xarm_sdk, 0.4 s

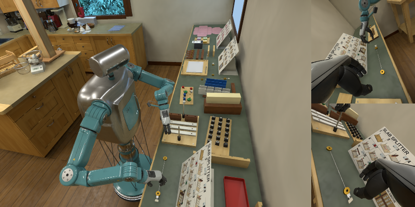R 389 -394 977, -1 0 -100, 88 47 0, 35, tips 15 22 125, 21 72 126, 4 72 125. L 378 -78 1049, 0 1 -100, -48 88 1, 35, tips 15 -22 124, 21 -72 125, 4 -72 125. Base. Camera 586 -816 1893, -25 73 -63, 96 25 -9
right.set_servo_cartesian([388.6, -394.0, 976.6, -179.8, -0.4, 117.9])
right.set_gripper_position(306)
right.move_thumb(15.4, 22.2, 124.8)
right.move_index(21.4, 71.5, 126.0)
right.move_middle(4.0, 72.1, 125.5)
left.set_servo_cartesian([378.2, -78.4, 1049.4, 179.5, 0.5, -151.6])
left.set_gripper_position(310)
left.move_thumb(14.9, -21.9, 124.4)
left.move_index(21.0, -71.7, 125.3)
left.move_middle(4.1, -72.1, 125.5)
base.move(0.0, 0.0, 0.0)

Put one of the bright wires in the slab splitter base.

right.set_servo_cartesian([391.9, -394.7, 937.9, -179.8, -0.1, 104.0])
right.set_gripper_position(308)
right.move_thumb(15.5, 22.0, 124.8)
right.move_index(21.3, 71.6, 125.9)
right.move_middle(4.1, 72.2, 125.4)
left.set_servo_cartesian([376.5, -137.3, 1003.1, 180.3, 0.0, -167.4])
left.move_thumb(15.1, -21.7, 124.4)
left.move_index(21.0, -71.7, 125.2)
left.move_middle(4.1, -71.8, 124.8)
